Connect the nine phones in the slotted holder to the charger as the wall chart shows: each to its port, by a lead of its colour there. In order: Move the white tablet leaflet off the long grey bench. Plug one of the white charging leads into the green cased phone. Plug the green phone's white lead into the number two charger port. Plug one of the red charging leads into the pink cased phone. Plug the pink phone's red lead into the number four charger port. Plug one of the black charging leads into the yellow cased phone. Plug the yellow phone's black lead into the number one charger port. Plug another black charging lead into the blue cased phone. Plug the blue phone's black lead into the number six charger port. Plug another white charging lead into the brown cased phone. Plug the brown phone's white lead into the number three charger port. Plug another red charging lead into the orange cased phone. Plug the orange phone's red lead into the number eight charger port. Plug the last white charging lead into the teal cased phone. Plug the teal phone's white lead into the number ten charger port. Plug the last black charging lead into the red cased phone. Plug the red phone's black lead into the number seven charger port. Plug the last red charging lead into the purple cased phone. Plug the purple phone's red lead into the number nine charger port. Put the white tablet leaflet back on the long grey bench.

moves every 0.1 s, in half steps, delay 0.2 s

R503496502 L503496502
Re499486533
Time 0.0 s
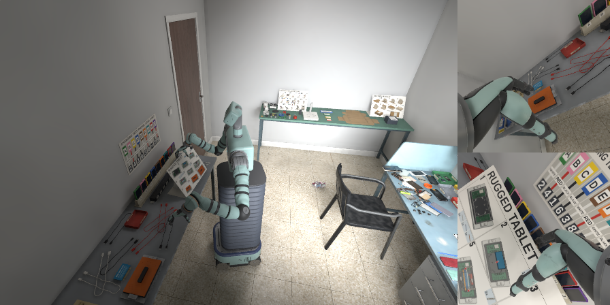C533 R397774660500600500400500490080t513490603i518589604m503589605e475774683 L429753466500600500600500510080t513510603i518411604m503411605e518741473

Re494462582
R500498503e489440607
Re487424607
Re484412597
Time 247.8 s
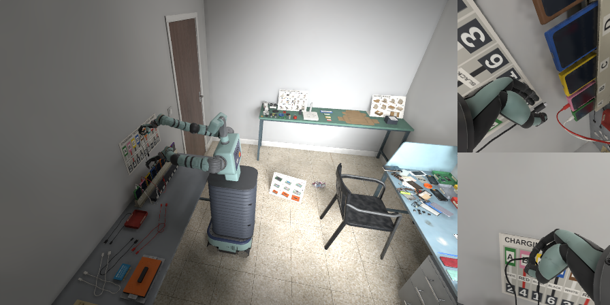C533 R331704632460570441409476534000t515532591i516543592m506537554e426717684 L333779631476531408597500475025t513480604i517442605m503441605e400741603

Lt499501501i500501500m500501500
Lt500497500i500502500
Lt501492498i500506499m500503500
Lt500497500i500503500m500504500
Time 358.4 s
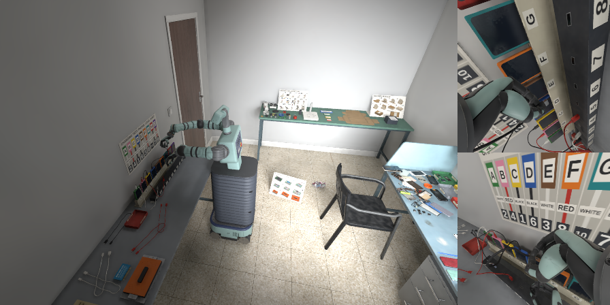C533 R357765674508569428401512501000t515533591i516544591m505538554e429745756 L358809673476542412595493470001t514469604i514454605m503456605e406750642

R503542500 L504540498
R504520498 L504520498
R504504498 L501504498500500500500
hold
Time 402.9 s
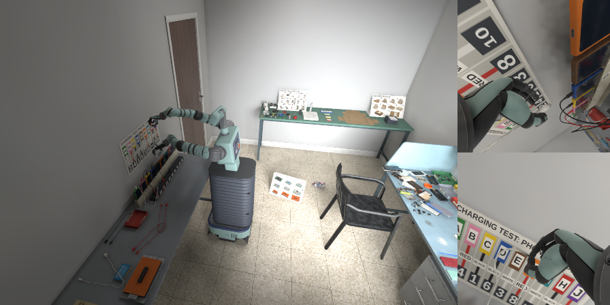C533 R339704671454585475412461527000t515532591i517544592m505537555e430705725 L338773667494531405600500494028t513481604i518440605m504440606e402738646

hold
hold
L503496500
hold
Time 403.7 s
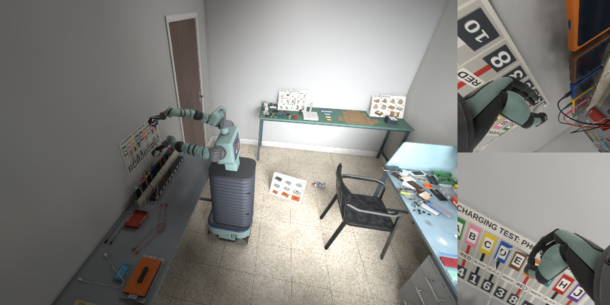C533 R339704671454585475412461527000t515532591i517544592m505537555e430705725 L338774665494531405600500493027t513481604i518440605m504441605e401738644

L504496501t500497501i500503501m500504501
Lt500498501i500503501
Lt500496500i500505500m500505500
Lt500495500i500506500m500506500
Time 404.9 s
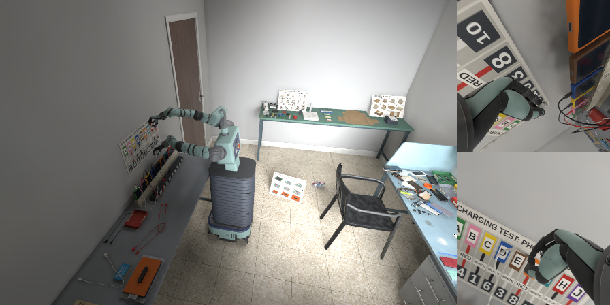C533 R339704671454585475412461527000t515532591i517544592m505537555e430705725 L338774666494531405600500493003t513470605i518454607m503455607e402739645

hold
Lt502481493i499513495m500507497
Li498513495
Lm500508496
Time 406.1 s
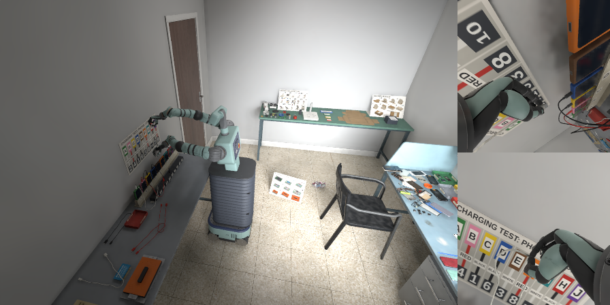C533 R339704671454585475412461527000t515532591i517544592m505537555e430705725 L338774665494531405600500493001t513468604i519455606m504454605e401738644

Lt500494498i499504498m500502499
Lt500501500i501500500m500499500
Li501499500
Lt500501500i500499500m500498500
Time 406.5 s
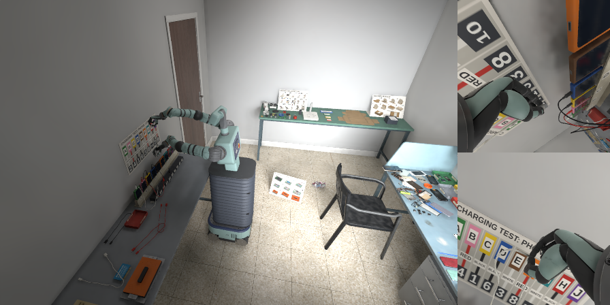C533 R339704671454585475412461527000t515532591i517544592m505537555e430705725 L338774665494531405600500493002t513469604i518455606m504454606e401738645

Lt500502500i500498500m500498500
Lt500503500i500497500m500497500
Lt500508500i500490500m500491500
Lt500510500i499488500m500489500
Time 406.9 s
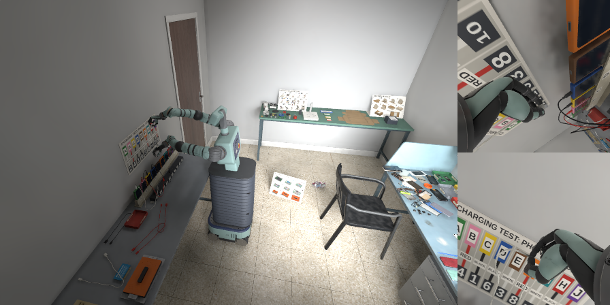C533 R339704671454585475412461527000t515532591i517544592m505537555e430705725 L338774665494531405600500493006t513471605i519453606m504452606e401738645

Lt500507500
hold
hold
hold
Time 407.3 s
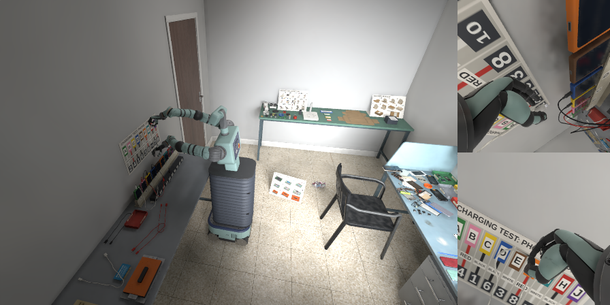C533 R339704671454585475412461527000t515532591i517544592m505537555e430705725 L338774665494531405600500493026t513480605i518441606m503441606e401738645

hold
hold
hold
hold
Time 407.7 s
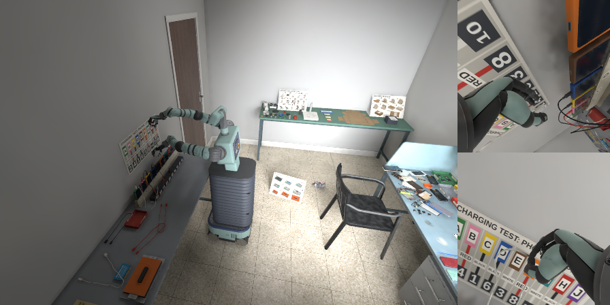C533 R339704671454585475412461527000t515532591i517544592m505537555e430705725 L338774665494531405600500493028t513481605i518440606m503440606e401738645

hold
hold
hold
hold
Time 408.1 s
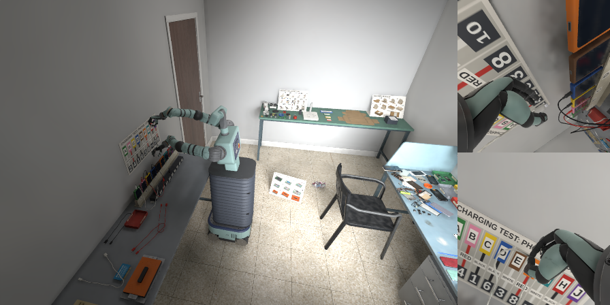C533 R339704671454585475412461527000t515532591i517544592m505537555e430705725 L338774665494531405600500493028t513481605i518440606m503440606e401738645

hold
L502496497t500498500i500503500m500502500
L501496496t500497499i500503499m500502499
L499496494t501490498i500507498m500504499
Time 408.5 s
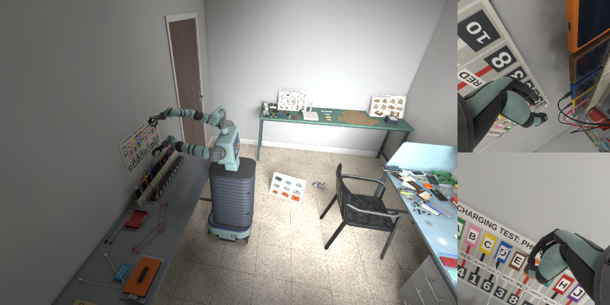C533 R339704671454585475412461527000t515532591i517544592m505537555e430705725 L338774665494531405600500493028t513481605i518440606m503440606e401738644

Lt500498500i500503500m500501500
L501496498t500493498i500505499m500503499
Lt499502501i500499501m500502500
Lt500499501i500503500m500505500
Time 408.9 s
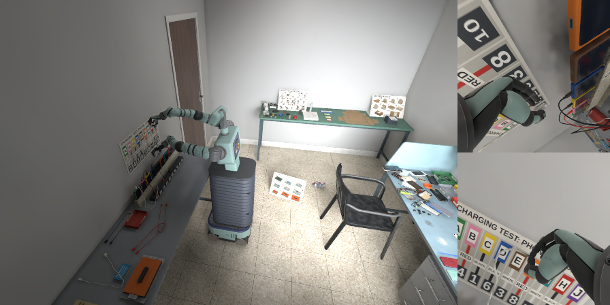C533 R339704671454585475412461527000t515532591i517544592m505537555e430705725 L337774665494531405600500493018t513475604i518446605m503443605e401739644

hold
Lt500497500i500504500m500504500
Lt500496500i500504500m500505500
Lt500496500i500504500
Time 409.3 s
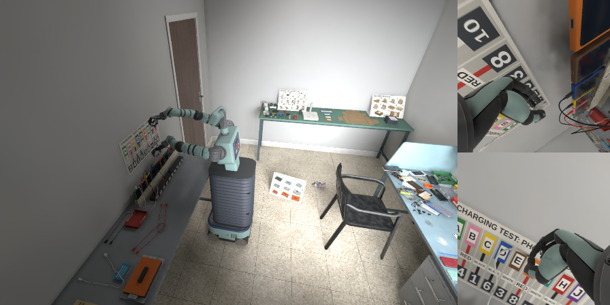C533 R339704671454585475412461527000t515532591i517544592m505537555e430705725 L337774665494531405600500493013t513474604i518449605m504448605e401739644

Lt500496500i500505500m500505500
Lt500496500i500504500m500505500
Lt500501500m500505500
Lt500496499i500503499m500501499
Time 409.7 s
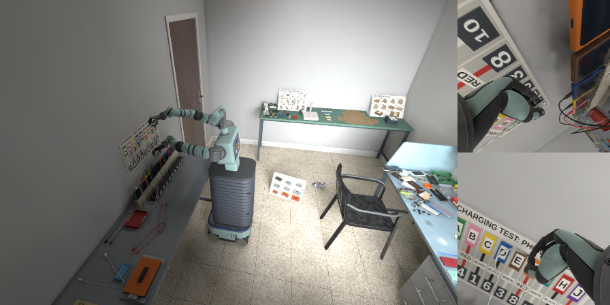C533 R339704671454585475412461527000t515532591i517544592m505537555e430705725 L337774665494531405600500493004t513470605i518453606m504453605e401739644

Lt501488496i499507497m500502498
Lt502480492i499510495m500503497
Lt502480492i499511495m500505497
R504500498 L506498499
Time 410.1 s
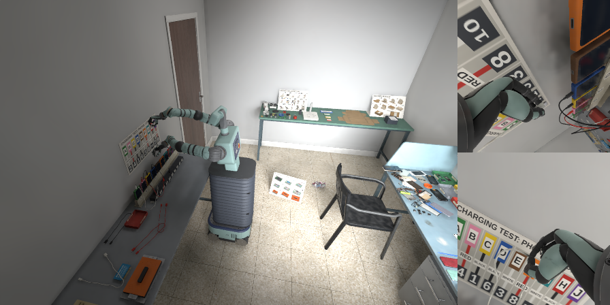C533 R339704671454585475412461527000t515532591i517544592m505537555e430705725 L337774665494531405600500493003t513470605i518455605m503454605e401739644

R507510491494498498500 L504502501i499512495m501506497
R511526480485496496500 L502506504500502500500
R515546468478494493500 L499512507499506502500
R516562457472492490500 L498516509499510502500
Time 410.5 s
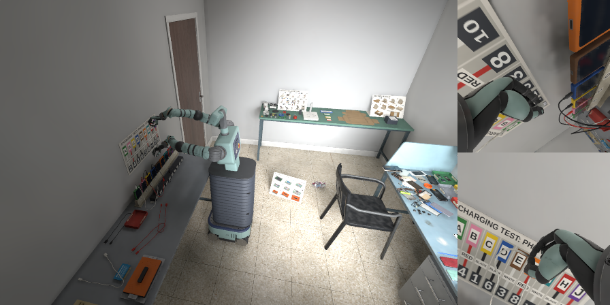C533 R340706670455585473412462527000t515532591i517544592m505537555e429706725 L337774665494531405600500493001t513468604i518455605m503454605e402739645

R518572448467488489500 L498520512500512500500
R521578445463488489500 L498524512500510500500
R520570452465490490500 L500524510500510500500
R515560461469490491500 L498522509500510500500
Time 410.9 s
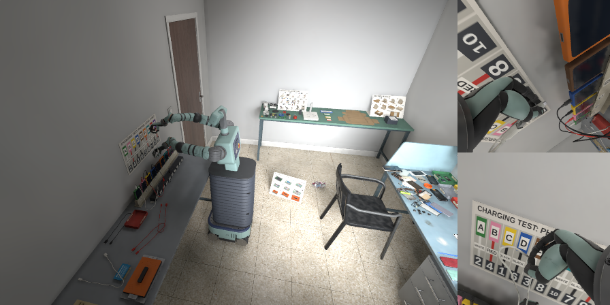C533 R343721658464579450407475528000t515532590i517544592m505537555e425718730 L336779668487530406599500486001t513468604i517455605m504454605e402742646

R511548473481492492500 L501522506
R509538482492496497500e496522499 L503528502
R506528492 L503530500
R506520499 L504526498
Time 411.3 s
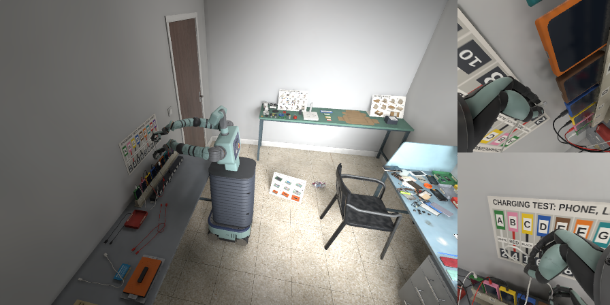C533 R346734650472570434405486526000t515532590i517544592m505537555e423726731 L334786670482530406598500481001t513468604i517455605m504454605e403746647

R504508501 L506514499
hold
L504496498
hold
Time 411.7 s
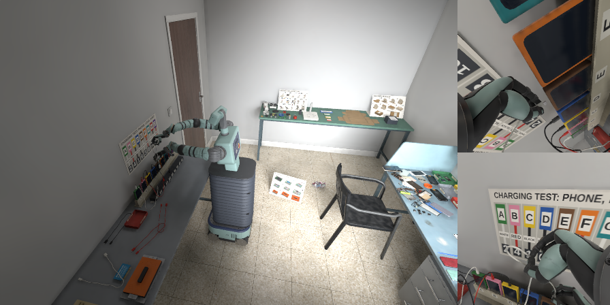C533 R346738649472570434405486526000t515532590i517544592m505537555e423728732 L334791670482530406598500481001t513468604i517455605m504454605e404749649

R503498500
hold
hold
hold
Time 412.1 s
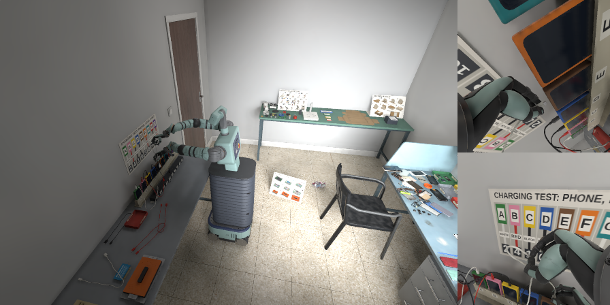C533 R346738649472570434405486526000t515532590i517544592m505537555e423728732 L334791670482530406598500481001t513468604i517455605m504454605e404749649

R503496500
hold
hold
L504498498502502501500
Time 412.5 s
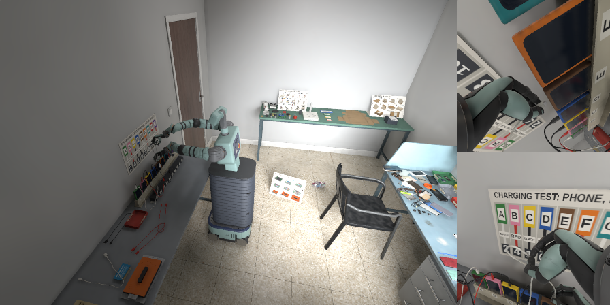C533 R346738649472570434405486526000t515532590i517544592m505537555e423728732 L334791670482530406598500481001t513468604i517455605m504454605e404749648

L507500498502510504500t503474487i499517491m500509496
L508500496501516506500t504470484i499520489m500510495
L507498495500512503500
L505498497
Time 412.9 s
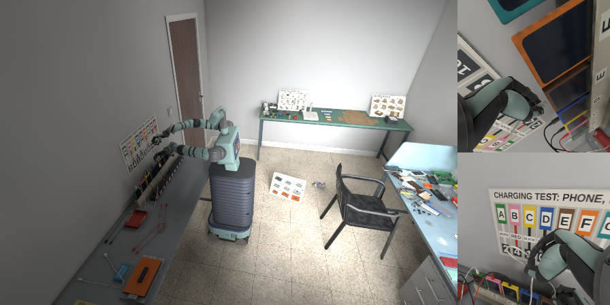C533 R346738649472570434405486526000t515532590i517544592m505537555e423728732 L335791670476530408597502476001t513468604i517455605m504454605e402747644

R503496500 L504502498t505470483i499520489
L503504500
L503504500501500506500
L506506499502500507500
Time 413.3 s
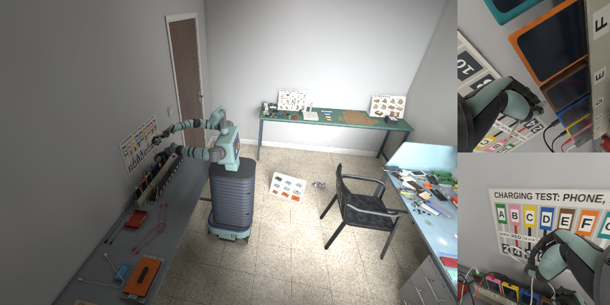C533 R346738649472570434405486526000t515532590i517544592m505537555e423728732 L335792669473530409596503472000t513468604i517455605m503454605e401748643

L506506499502500507500
L504508498
L503508500
L503506500500500500500t506471484m501512494
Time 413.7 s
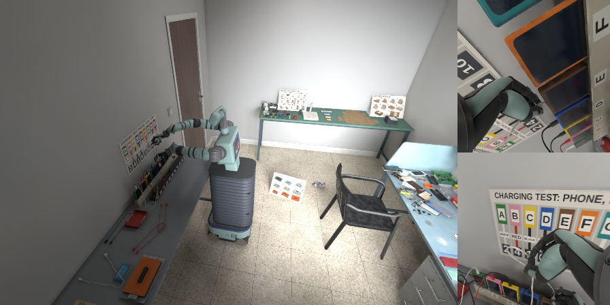C533 R346738649472570434405486526000t515532590i517544592m505537555e423728732 L335793669471530409596508473000t512467604i518455605m503454605e401749643

hold
L504506501
hold
L506510499502500501500
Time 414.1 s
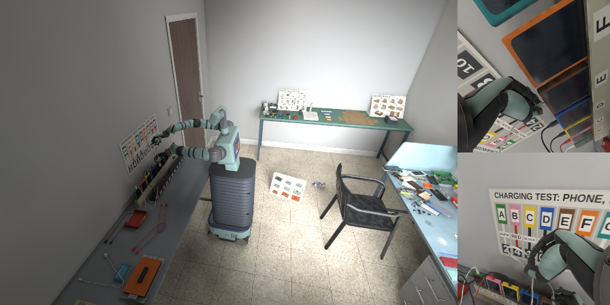C533 R346738649472570434405486526000t515532590i517544592m505537555e423728731 L335793669471529409596508473000t511467604i518455605m503453606e402749643

L506512499
L506514499
L506514499
Lt508471484
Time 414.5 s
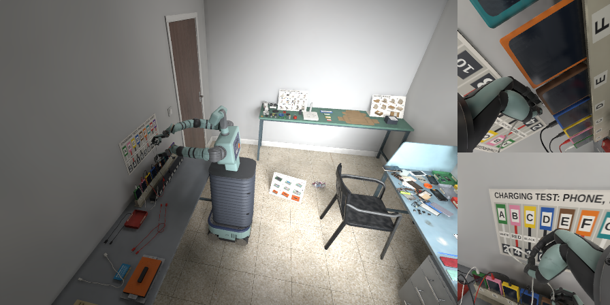C533 R346738649472570434405486526000t515532590i517544592m505537555e423728732 L335794669471529409596510473000t510467603i518455605m504453606e402750643

hold
L504508498
hold
Lt507477490i499516493m500510495
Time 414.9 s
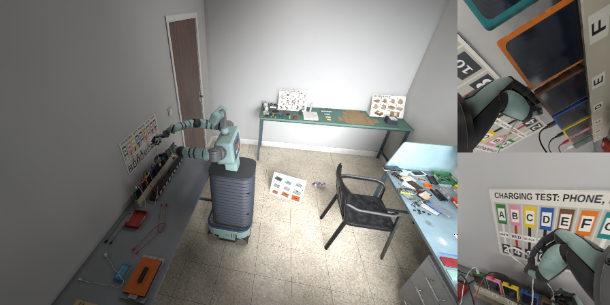C533 R346738649472570434405486526000t515532590i517544592m505537555e423728732 L335795669471529409596510473000t511467603i518455605m504453606e402750644

L504502501t502492497i500505498m500504498
L504496501t500501500i501500500m501500500
L504494501t500501500i501499500m501499500
L505494504502500501500t500501500i500498500m500498500
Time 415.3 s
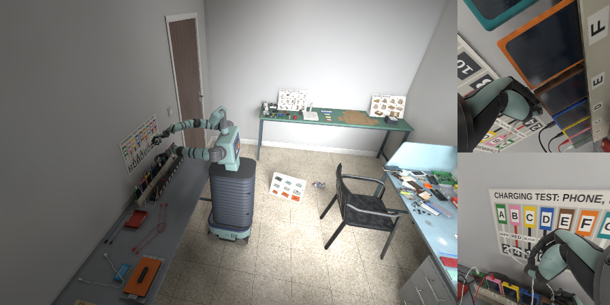C533 R346738649472570434405486526000t515532590i517544592m505537555e423728731 L335795669471529409596509472002t511468604i517454605m503453606e402750643

L509488515t500501500m500497500
L513480526500500500500t501505500i500495500m500494500e512494527
L519472528500498497500t501511500i500489500m500490500e512486527
L527464524505498494500t502510500
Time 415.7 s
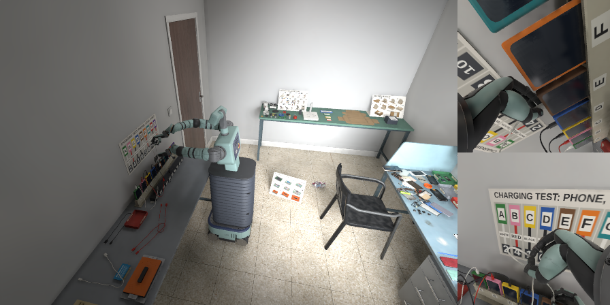C533 R346738649472570434405486526000t515532590i517544592m505537555e423728732 L336793671471530409596510473007t510470604i518452605m503450606e403749646

L538452510511494486500i500493500
L549440493513490480500
L551444469515492484500
L545454449516496492500
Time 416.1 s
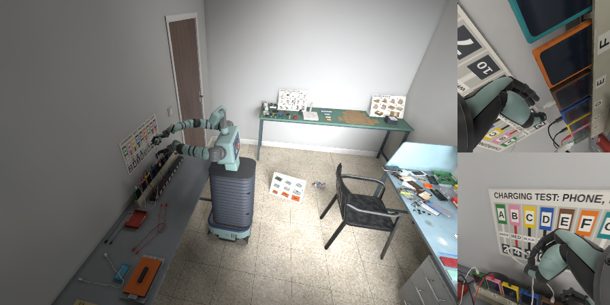C533 R346738649472570434405486526000t515532590i517544592m505537555e423728732 L342785675476537410597504476027t512480604i518441605m503441606e401740643

L535468449512498497500m500500499
R503498500 L524480463507496498500
L512490482504496498500
hold
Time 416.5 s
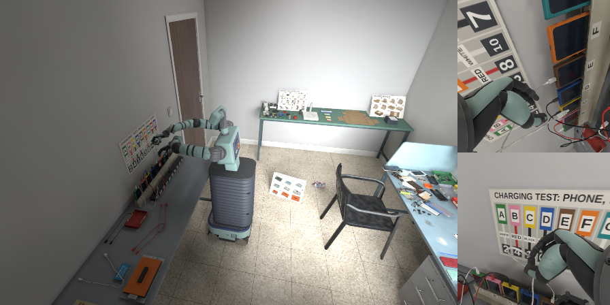C533 R346738649472570434405486526000t515532590i517544592m505537555e423728732 L351777666480547414597501477028t512481604i518441605m503441605e397731629

hold
hold
hold
hold
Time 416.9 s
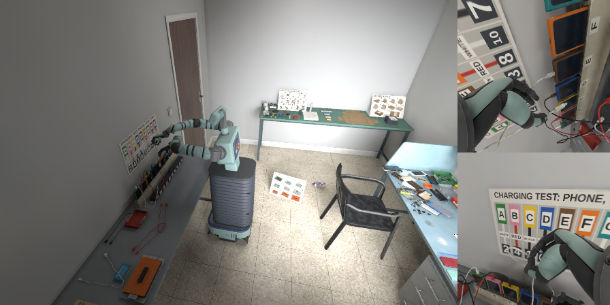C533 R346738649472570434405486526000t515532590i517544592m505537555e423728732 L351777665481548415598500478028t512481604i518441605m503441605e397730628

R504496501499494502500
R506496499499488502500
R506498499500480500500
R508498499501474498500
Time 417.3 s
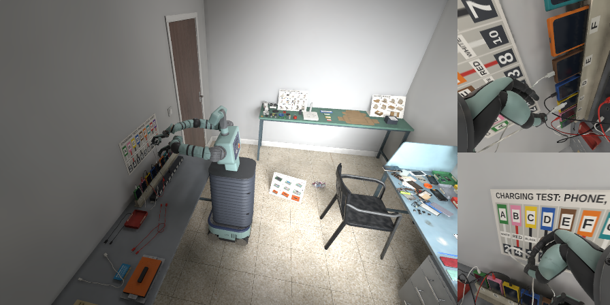C533 R346738649474569433404485522000t515532590i517544592m505537555e423728732 L351777664481548415598500479028t512481604i518441605m503441605e397730628

R508498499500472500500
R508496499499474502500
R508496499497480500500
R506496499498486499500
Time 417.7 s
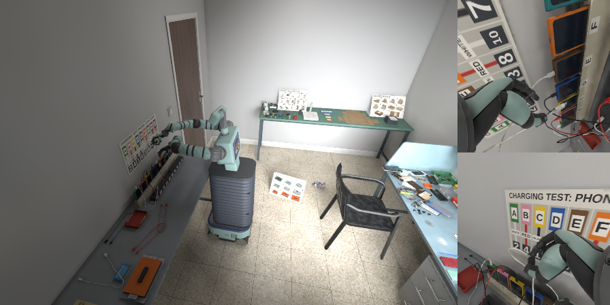C533 R348738648488570429401486502000t515532590i517544592m505537555e423731734 L351777665481548415598500479028t512481604i518441605m503441605e397730628

R506498499500492500500
hold
R503496500
hold
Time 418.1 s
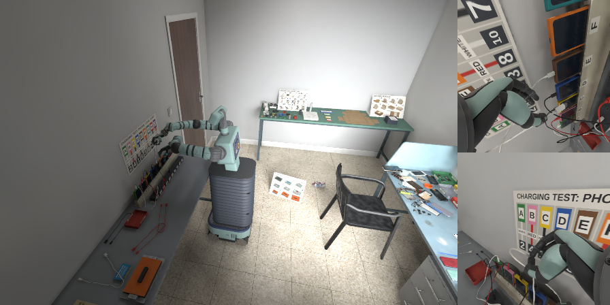C533 R349738648493569428401486495000t515532590i517544592m505537555e422732734 L351777665481548415598500479028t512481604i518441605m503441605e397730628

hold
hold
hold
L509486502
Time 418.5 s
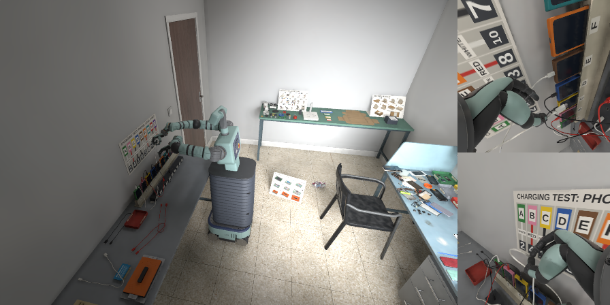C533 R348738648493569428401486496000t515532590i517544592m505537555e422732734 L351777665481548415598500479028t512481604i518441605m503441605e397730628

L513474503
L510468503
L507470501
L504480501
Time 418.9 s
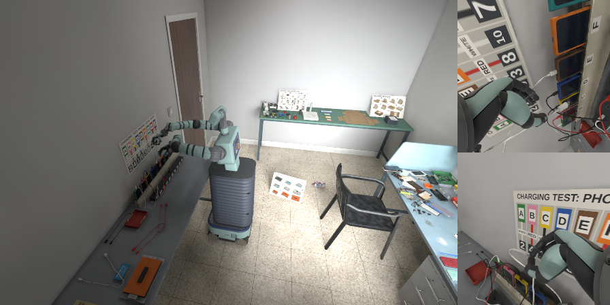C533 R348738648493569428401486496000t515532590i517544592m505537555e422732734 L353773665481548415598500478028t512481604i518441605m503441605e398727628

hold
L503496500
hold
hold
L501514493500502500500
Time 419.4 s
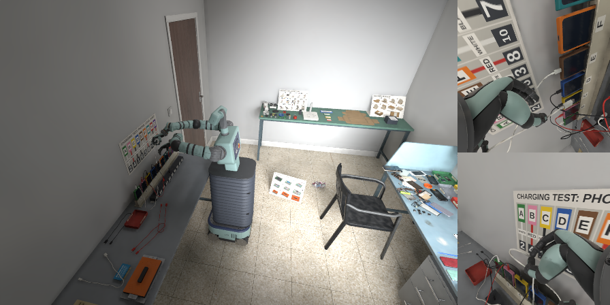C533 R348738648493569428401486496000t515532590i517544592m505537555e422732734 L353771665481548415598500479028t512481604i518441605m503441605e398726628

L497534482500504500500
L494548475500504500500
L492554471500504500500
L492548468
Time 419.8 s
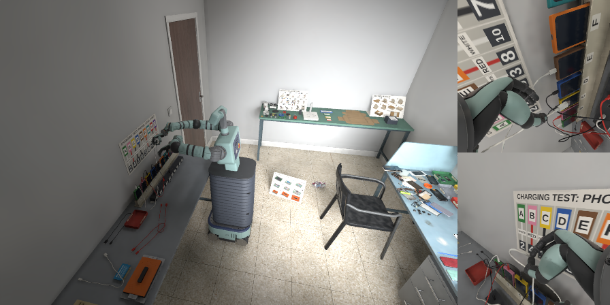C533 R348738648493569428401486496000t515532590i517544592m505537555e422732734 L351778662479548415597500476028t512481604i518441605m503441605e397730625

L493536464500502500500
L495526465
L495516468
L498508483
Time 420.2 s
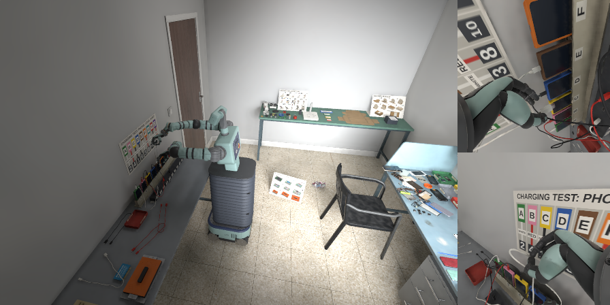C533 R348738648493569428401486496000t515532590i517544592m505537555e422732734 L349786655478548415597500475028t512481604i518441605m503441605e396735620

L501500496
hold
hold
hold
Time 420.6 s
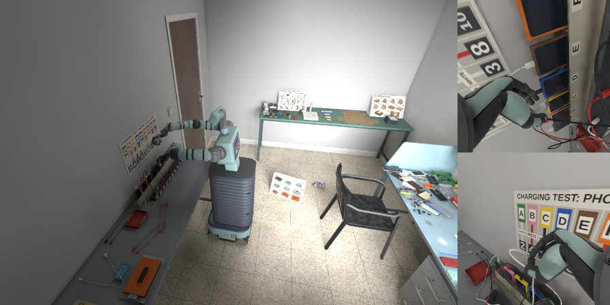C533 R348738648493569428401486496000t515532590i517544592m505537555e422732734 L348788652478548415597500475028t512481604i518441605m503441605e396737616

hold
hold
L503496502
hold
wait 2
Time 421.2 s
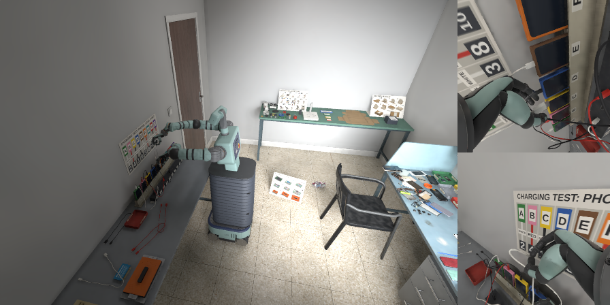C533 R348738648493569428401486496000t515532590i517544592m505537555e422732734 L348788652478548415597500475028t512481604i518441605m503441605e396737616

L502498497t500499500i500501500m500501500
L504498495t501495499i500504499
Lt500499500i500502500
Lt500497500i500504500m500504500
Lt500498501i500504501
